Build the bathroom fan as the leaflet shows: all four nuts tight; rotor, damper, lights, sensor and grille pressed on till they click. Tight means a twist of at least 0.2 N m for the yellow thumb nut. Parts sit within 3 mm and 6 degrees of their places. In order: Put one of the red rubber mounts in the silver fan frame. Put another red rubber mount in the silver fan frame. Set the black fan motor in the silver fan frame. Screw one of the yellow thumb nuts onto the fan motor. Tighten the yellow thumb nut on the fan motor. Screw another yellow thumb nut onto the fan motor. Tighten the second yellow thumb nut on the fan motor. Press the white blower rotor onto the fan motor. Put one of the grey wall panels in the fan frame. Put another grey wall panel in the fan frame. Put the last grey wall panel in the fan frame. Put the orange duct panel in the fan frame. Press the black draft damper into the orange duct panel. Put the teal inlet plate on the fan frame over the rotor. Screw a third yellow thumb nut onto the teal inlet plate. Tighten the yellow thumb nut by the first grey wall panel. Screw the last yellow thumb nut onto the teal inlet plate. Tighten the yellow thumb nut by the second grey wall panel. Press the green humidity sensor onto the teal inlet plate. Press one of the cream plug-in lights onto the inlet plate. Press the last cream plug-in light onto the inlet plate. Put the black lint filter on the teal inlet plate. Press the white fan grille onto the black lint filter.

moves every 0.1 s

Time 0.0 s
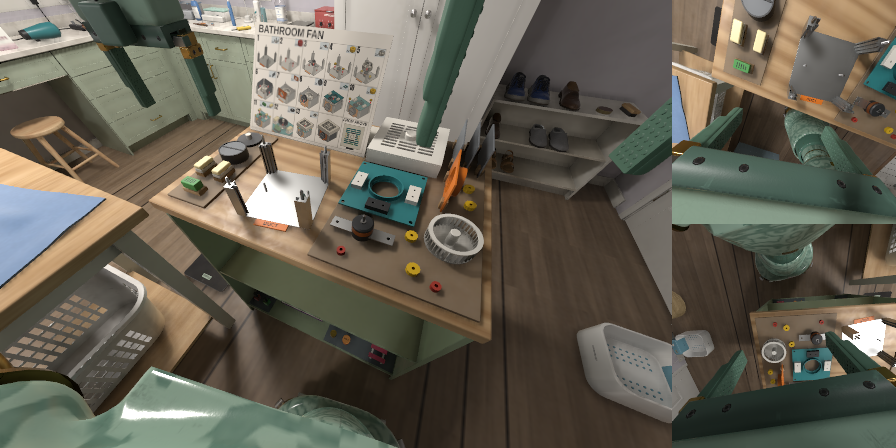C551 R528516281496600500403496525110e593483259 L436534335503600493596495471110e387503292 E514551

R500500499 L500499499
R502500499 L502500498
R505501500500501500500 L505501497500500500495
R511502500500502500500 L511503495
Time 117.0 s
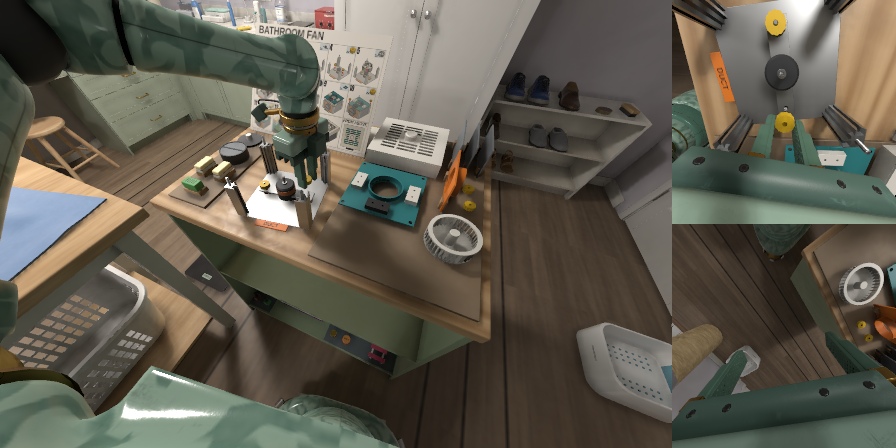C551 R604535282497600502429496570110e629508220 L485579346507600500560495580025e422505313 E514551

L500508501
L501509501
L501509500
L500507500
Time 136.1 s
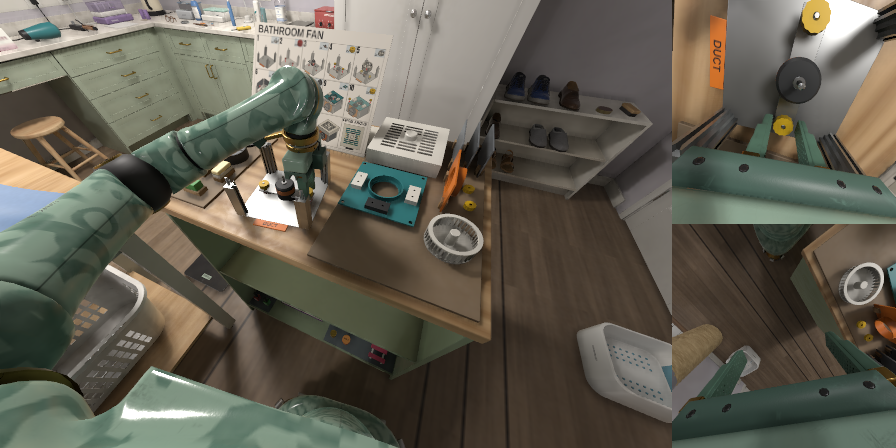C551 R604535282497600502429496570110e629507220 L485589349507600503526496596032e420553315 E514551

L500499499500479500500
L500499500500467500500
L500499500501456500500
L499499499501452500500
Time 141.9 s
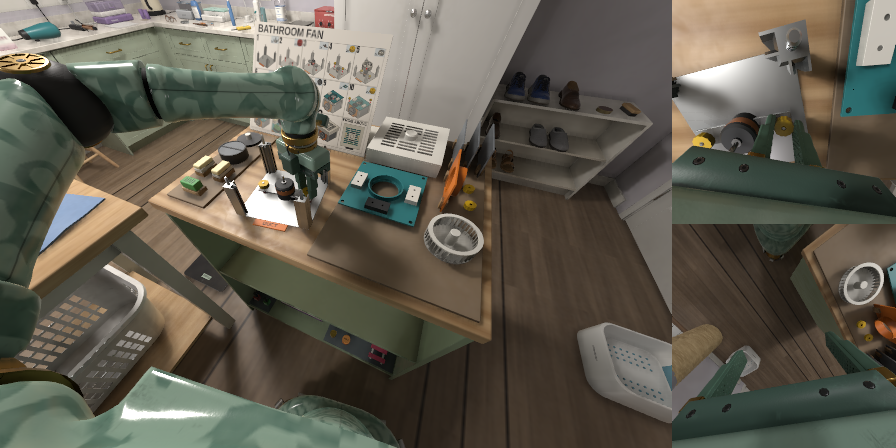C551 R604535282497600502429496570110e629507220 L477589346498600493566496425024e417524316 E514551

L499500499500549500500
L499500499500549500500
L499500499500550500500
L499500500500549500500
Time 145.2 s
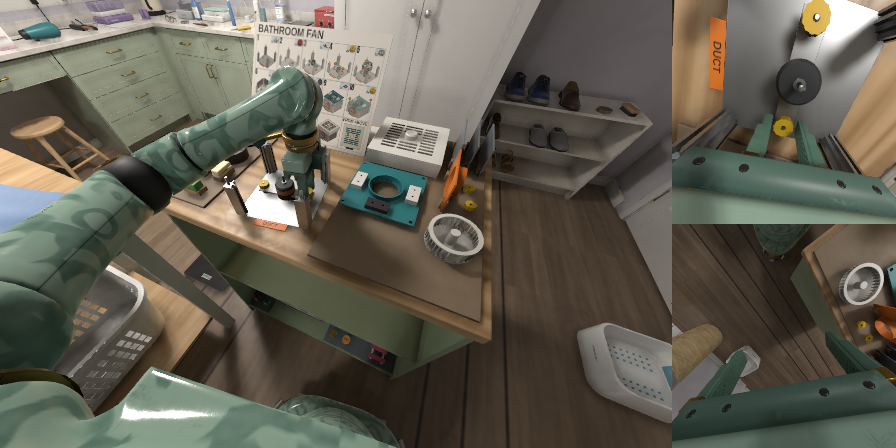C551 R604535282497600502429496570110e629507220 L485589349507600503527496596032e420553315 E514551

L500499499500490500500
L500499500500479500500
L500499500500466499500
L500499500500457500500
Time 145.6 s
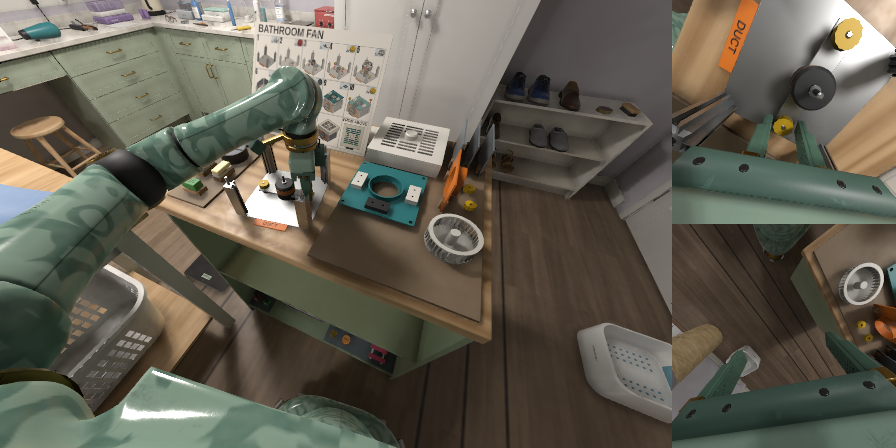C551 R604535282497600502429496570110e629507220 L485589350506600505490496599032e419551315 E514551

L500499499500452500500
L500499499501451500500
L499500499501451500500
L499499499500451500500
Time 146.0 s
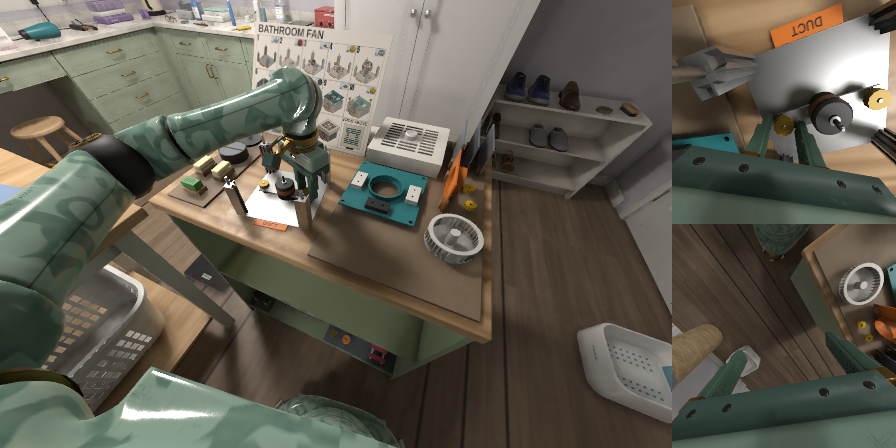C551 R604535282497600502429496570110e629507220 L483589353501600508427495568032e417545316 E514551

L500499500500451500500
L500499500500451500500
L500499500500451499500
L500499499500451499500
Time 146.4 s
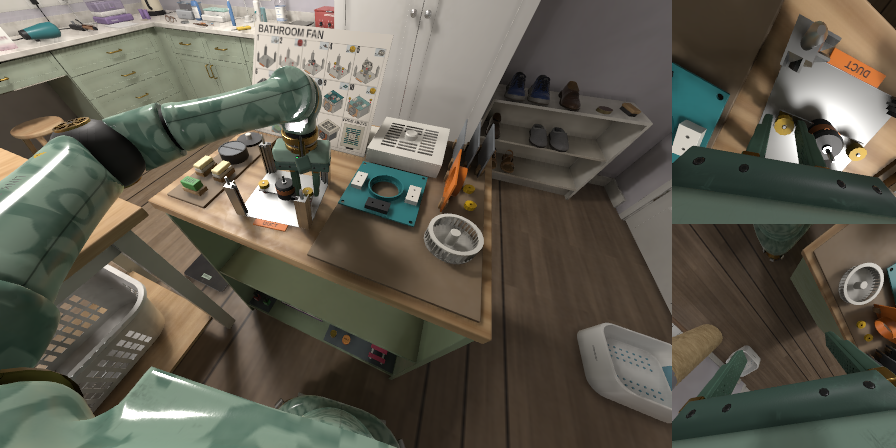C551 R604535282497600502429496570110e629507220 L481589354496600506400496503032e416540316 E514551

L500499499500451500500
L500499499500451500500
L500499500500451500500
L499500500500451500500
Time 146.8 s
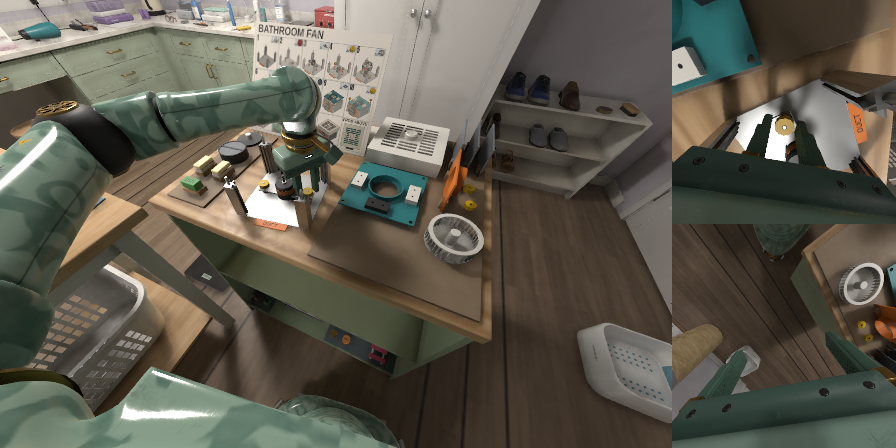C551 R604535282497600502429496570110e629507220 L478589353493600502423496437032e416535316 E514551

L499500500500451500500
L500499499500451500500
L500499499500451500500
L500500499500451500500
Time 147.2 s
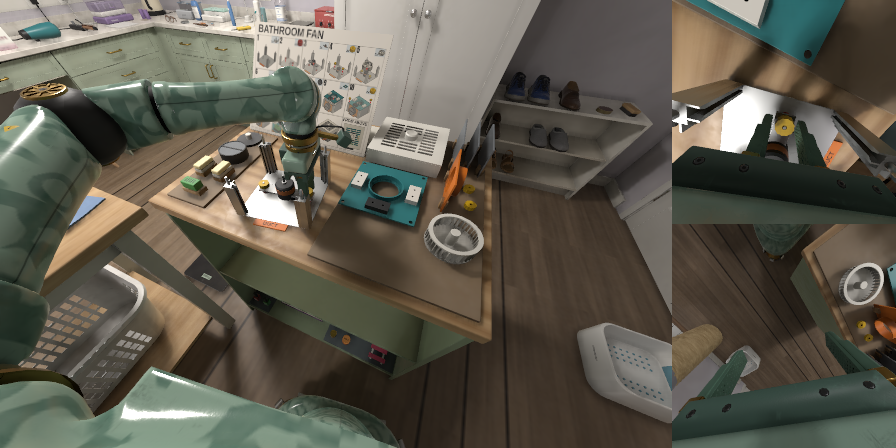C551 R604535282497600502429496570110e629507220 L476589350493600497484496401032e416531316 E514551

L500499499500451500500
L500499499500452500500
L500499499500451499500
L499499500500451499500
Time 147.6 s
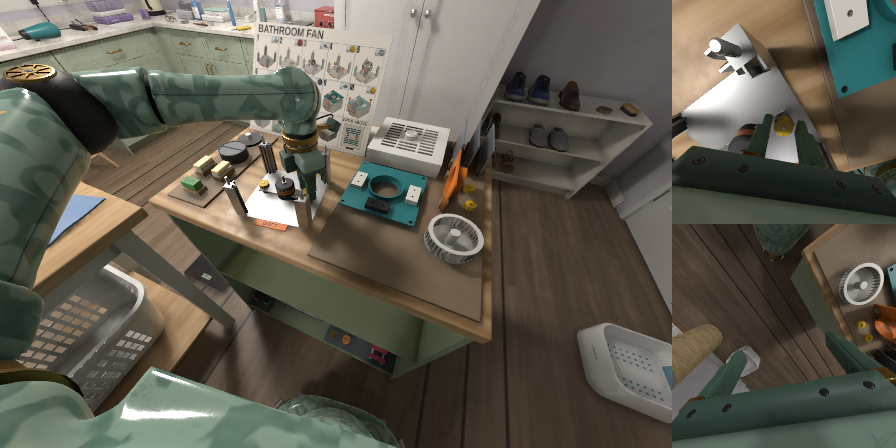C551 R604535282497600502429496570110e629507220 L477589347497600494545496411032e417526316 E514551

L499500500500451500500
L499500500499451500500
L500499499500451500500
L500499499500451500500
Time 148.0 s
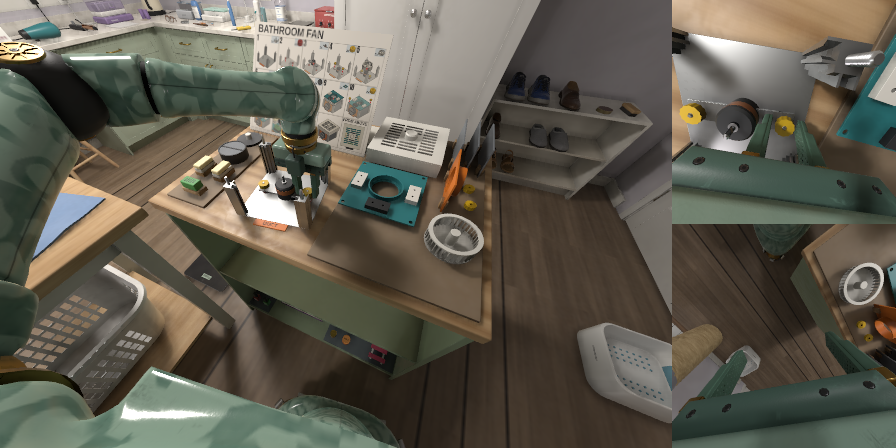C551 R604535282497600502429496570110e629507220 L479589345502600493596496471032e418521316 E514551

L500499499500451500500e505484498
L500499500500451500500
L500499500500451500500
L500500499500453500500
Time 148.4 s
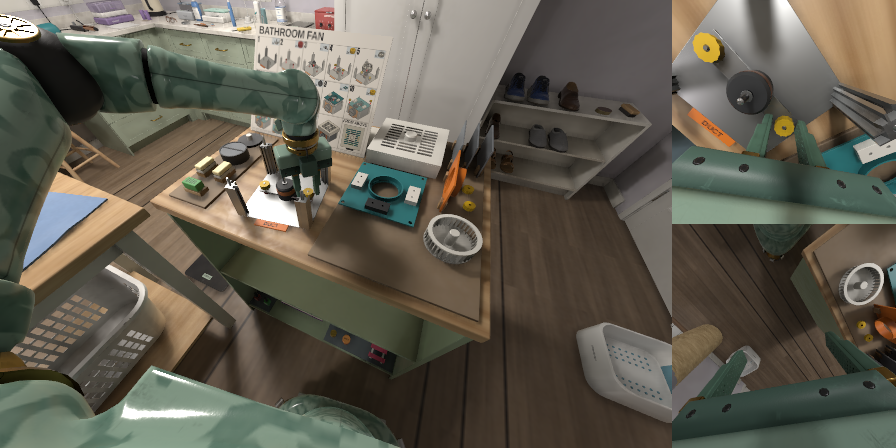C551 R604536282497600502429496570110e629508220 L482590346506600495594496533032e420516316 E514551

L500499500500461500500
L499499500500472500500
L499499500501485500500
L500499499
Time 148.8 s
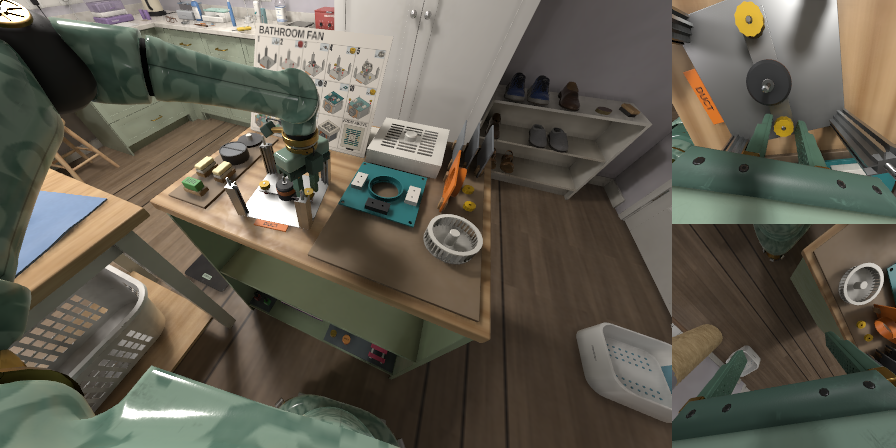C551 R604536282497600502429496570110e629508220 L484590347507600499572496569032e421513315 E514551

L500499499500499500500
hold
hold
L500500500500501500497
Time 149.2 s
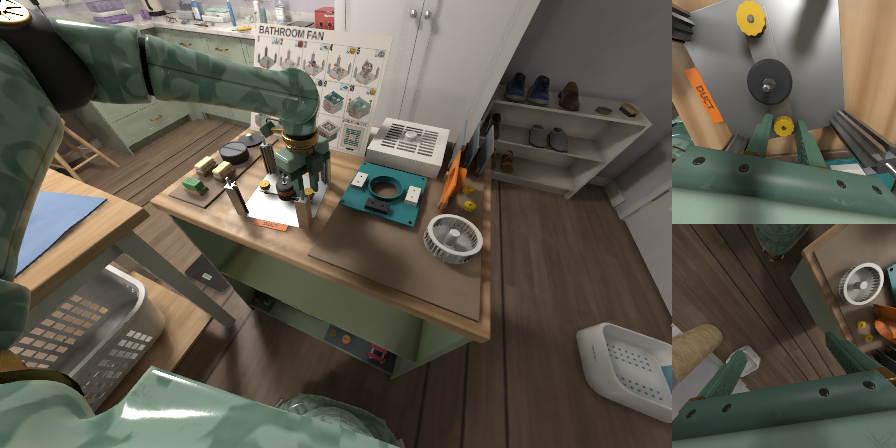C551 R604536282497600502429496570110e629508220 L484589347507600499571496570032e421513315 E514551

hold
L500500499500500500497
hold
L500500499500500500497
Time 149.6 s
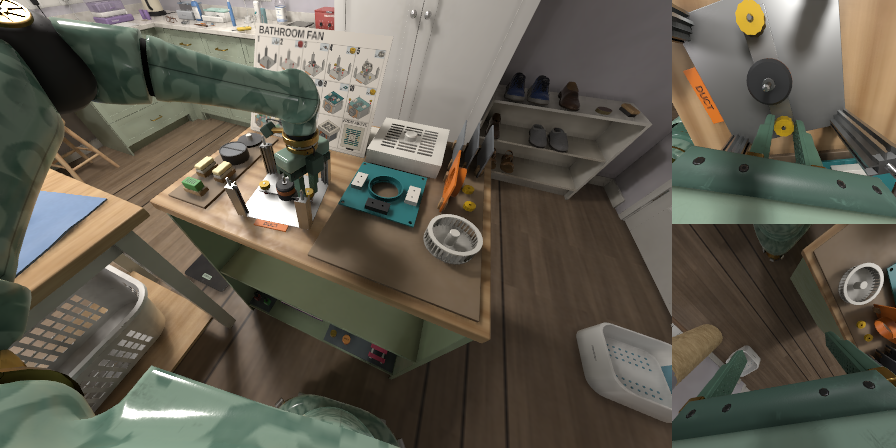C551 R604536282497600502429496570110e629508220 L484590347507600499571496570025e421513315 E514551

hold
L500499500500500499497
hold
hold
hold
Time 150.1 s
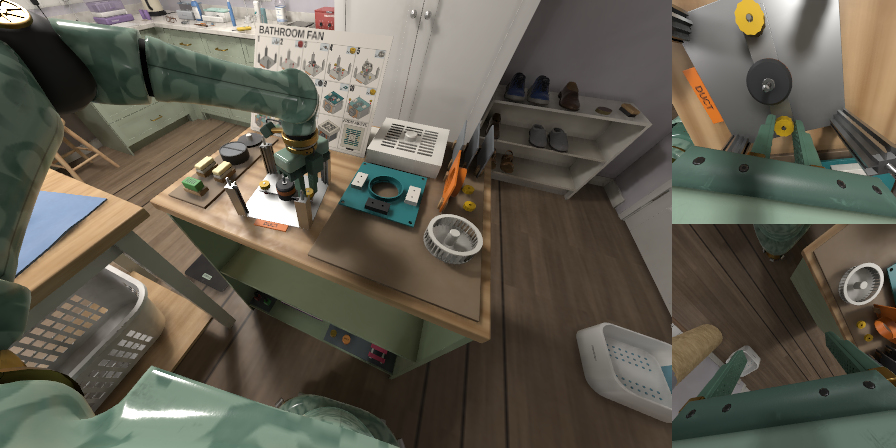C551 R604536282497600502429496570110e629508220 L484590347508600499571495570025e421513315 E514551

L500499500500510500500
L500499500500521500500
L500499500501534500500
L500499500501544500500
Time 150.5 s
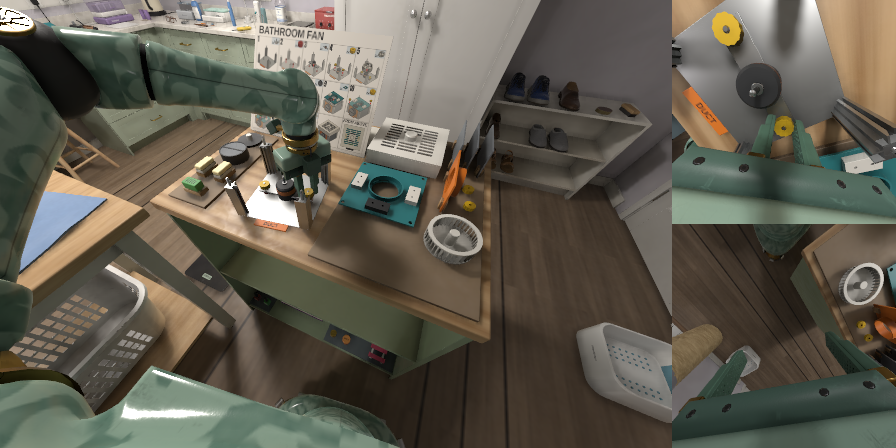C551 R604536282497600502429496570110e629508220 L483590346507600497588495547025e420515316 E514551

L499499500500549500500
L500499499500549500500
L499499499500549500497
L499499499500549500500
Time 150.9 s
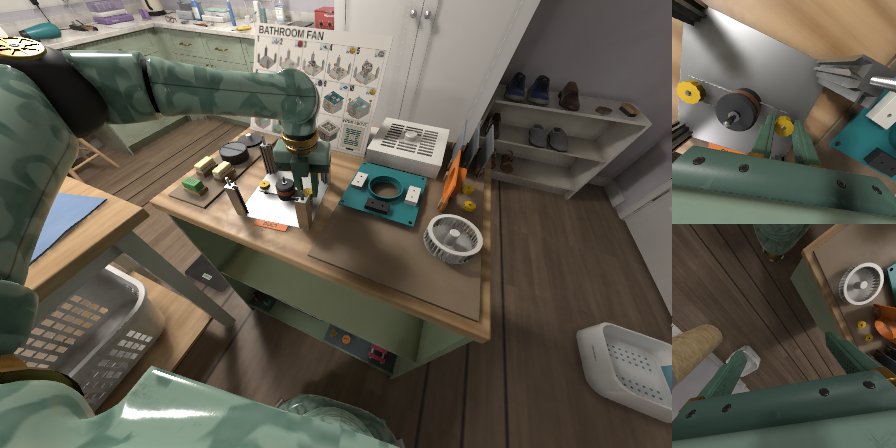C551 R604536282497600502429496570110e629508220 L480590346503600493597495478024e418521316 E514551

L499499499500549500500
L499500500500549500500
L499500500500549500500
L499500500500549500500e498508501
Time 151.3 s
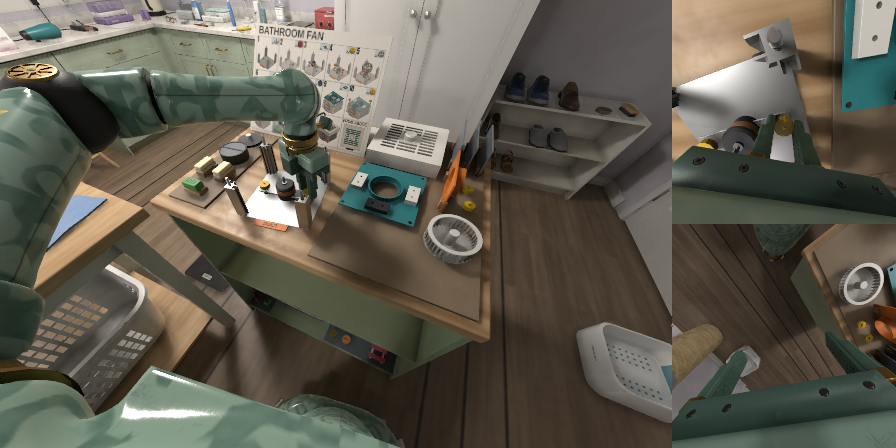C551 R604536282497600502429496570110e629508220 L477590347498600492559495419024e417527317 E514551

L499500499500550500500
L499500499500549500500
L499500499500549500500
L499500500501549500500
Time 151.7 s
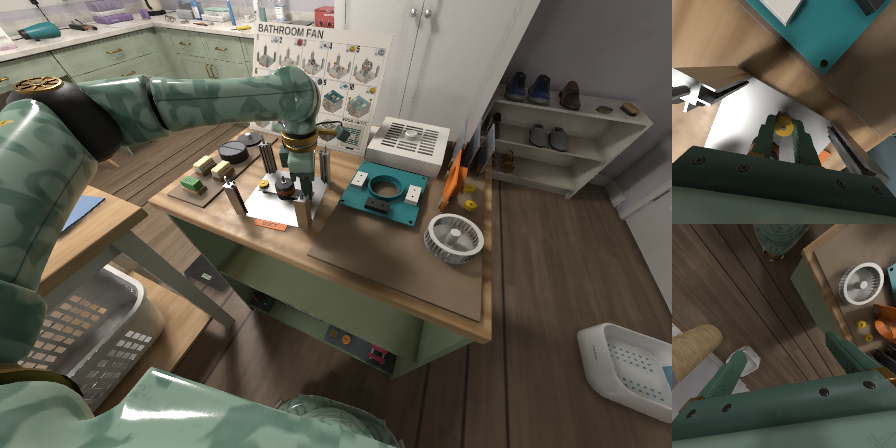C551 R604535282497600502429496570110e629507220 L476589349494600495500495400024e416530316 E514551

L499500500501549500500
L499500500500550500500
L499500500500549500500
L499500500500549500500
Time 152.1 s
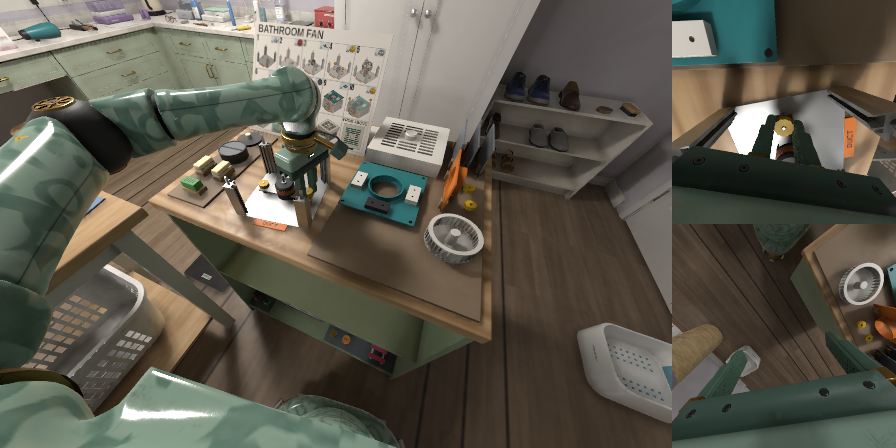C551 R604535282497600502429496570110e629507220 L477589352493600500434495425024e416535316 E514551

L499500500501549500500
L499500501501549500500
L499500501501549500500
L499500501500549500500
